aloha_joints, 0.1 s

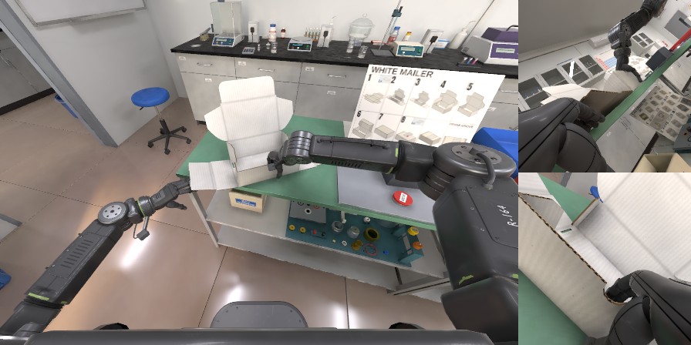R joints 85 35 -97 103 54 -58 57, 548 -57 815, -2 -1 -100, 92 39 -2, 41, tips 13 13 104, 17 70 105, 3 63 105, -11 59 102, -23 61 92. L joints -8 48 -4 103 126 -42 -84, 463 236 772, 42 -57 -71, -41 57 -71, 81, tips 13 11 103, 18 -88 105, 3 -90 106, -10 -90 102, -24 -88 86. Torso joints 606. Base. Head 0 48. Camera 128 1 1275, 67 0 -74, 0 -100 0
[-0.131, 0.836, -0.065, 1.792, 2.201, -0.741, -1.459, 1.00, 0.013, 0.011, 0.103, 0.018, -0.088, 0.105, 0.003, -0.090, 0.106, -0.010, -0.090, 0.102, -0.024, -0.088, 0.086, 1.483, 0.615, -1.693, 1.806, 0.938, -1.018, 0.996, 0.51, 0.013, 0.013, 0.104, 0.017, 0.070, 0.105, 0.003, 0.063, 0.105, -0.011, 0.059, 0.102, -0.023, 0.061, 0.092, 0.606, 0.000, 0.000, 0.000, -0.001, 0.839]

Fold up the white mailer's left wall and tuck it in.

[-0.066, 0.953, -0.116, 1.841, 2.187, -0.721, -1.334, 1.00, 0.013, 0.011, 0.104, 0.018, -0.089, 0.105, 0.003, -0.090, 0.105, -0.010, -0.090, 0.102, -0.024, -0.088, 0.086, 1.474, 0.604, -1.705, 1.785, 0.962, -1.023, 0.979, 0.47, 0.013, 0.014, 0.104, 0.017, 0.064, 0.105, 0.003, 0.064, 0.105, -0.011, 0.060, 0.102, -0.023, 0.061, 0.092, 0.605, 0.000, 0.000, 0.000, -0.003, 0.839]
